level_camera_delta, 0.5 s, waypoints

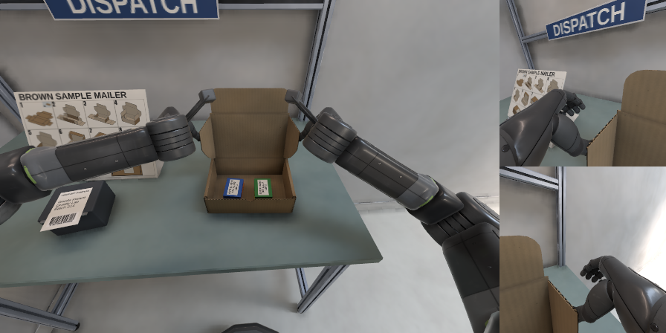R 172 314 484, -19 76 62, 72 -32 61, 65, tips 19 5 124, 21 84 125, 4 85 125, -12 85 122, -27 84 111. L -170 313 481, 18 77 62, 73 32 -61, 64, tips 18 -5 124, 21 -84 125, 4 -85 125, -12 -85 122, -27 -87 109. Base. Head -4 40. Camera 491, 0 69 72, 100 0 0

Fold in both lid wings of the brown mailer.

R472497487501497501497t499502500i500500500r500500500l499503498 L529497487501503499499t499498500i501500500m500500500r500500500l500500500 B500500500 E502500
